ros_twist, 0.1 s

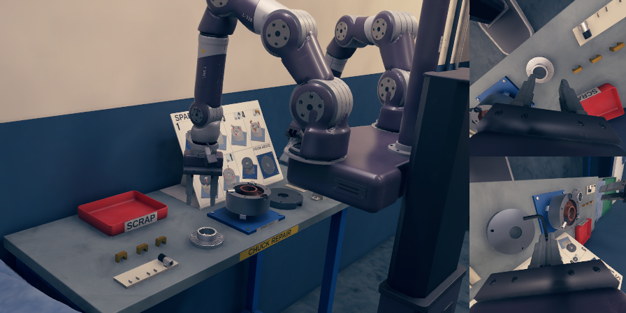R 388 -162 144, -2 71 -71, -1 71 71, 5. L 345 239 127, 0 0 -100, 68 73 0, 48. Base. Camera -486 1050 616, 64 -71 -30, -73 -68 7

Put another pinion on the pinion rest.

right_twist: {linear: {x: 0.000, y: 0.000, z: 0.000}, angular: {x: 0.00, y: 0.00, z: 0.00}}
right_gripper: {position: 0.000}
left_twist: {linear: {x: 0.027, y: -0.117, z: 0.011}, angular: {x: 0.01, y: 0.00, z: 0.66}}
left_gripper: {position: 0.048}
cmd_vel: {linear: {x: 0.000, y: 0.000}, angular: {z: 0.00}}
